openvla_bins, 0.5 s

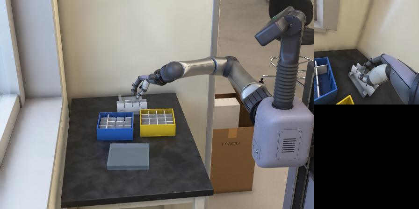R -84 -40 1767, -51 82 27, -53 -55 65, 10, tips 13 28 104, 20 50 105, 5 50 105, -9 34 55. Base. Camera 845, 0 -90 -44

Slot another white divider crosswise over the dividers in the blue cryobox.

152 128 165 91 164 175 31 128 128 128 128 128 128 128 128 128 128 128 128 128 128 128
